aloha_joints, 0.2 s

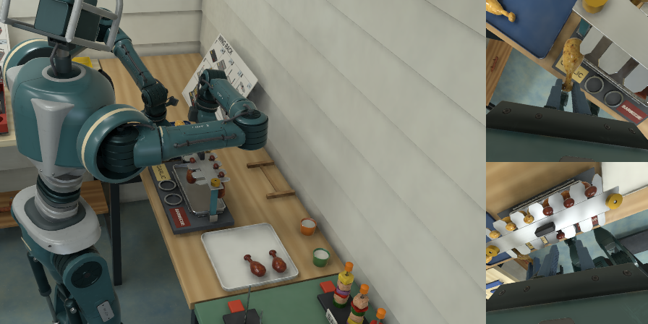R joints 93 24 -94 97 -77 87 101, 407 -47 224, -19 4 -98, -47 -88 5, 34. L joints 98 29 -118 120 75 -74 -86, 377 122 133, 14 14 -98, 4 -99 -13, 20. Torso joints 498. Base. Camera -539 -1258 1209, 57 60 -56, 77 -64 9
[1.710, 0.514, -2.061, 2.090, 1.315, -1.287, -1.495, 0.18, 1.620, 0.419, -1.649, 1.702, -1.338, 1.520, 1.761, 0.31, 0.498, 0.000, 0.000, 0.000]

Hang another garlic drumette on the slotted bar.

[1.686, 0.443, -1.992, 2.122, 1.408, -1.246, -1.666, 0.16, 1.703, 0.558, -1.653, 1.825, -1.305, 1.590, 1.973, 0.31, 0.498, 0.000, 0.000, 0.000]
